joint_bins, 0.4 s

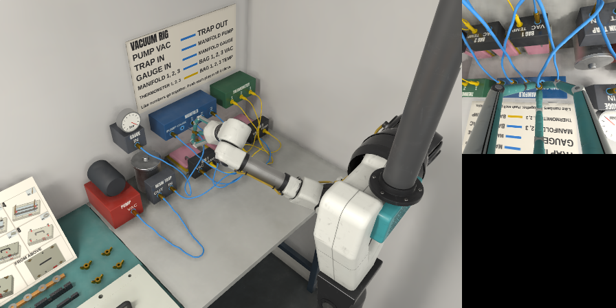R joints 20 11 -25 102 -19 -70 -20, 729 -228 223, 83 -21 -52, 45 79 42, 12, tips 0 -13 199, 11 8 199, -9 6 199. Torso joints 533. Base. Camera -149 555 1101, 51 -57 -64, -74 -67 0

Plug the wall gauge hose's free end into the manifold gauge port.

135 126 128 105 125 144 134 0 128 128 128 128 128 128 128 128 128 128 128 128 128
